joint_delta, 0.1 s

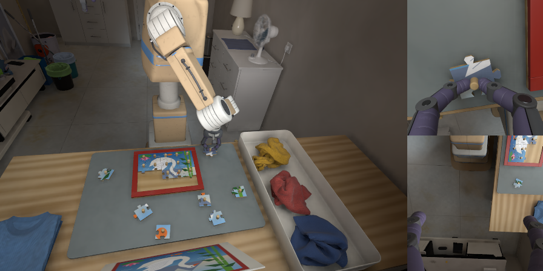R joints 164 -20 -132 71 7 84 147, 278 54 616, 0 0 -100, 0 100 0, 126, tips 0 -74 146, 0 74 147. L joints -34 41 -102 98 64 -43 -140, -190 268 37, 0 -1 -100, 99 -15 0, 7, tips 0 11 146, 0 -12 146. Torso joints 668. Base. Camera 59 970 805, -21 -71 -68, -98 19 10

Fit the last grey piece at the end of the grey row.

L487508493537544500455493t500492497i500512495 B500500500
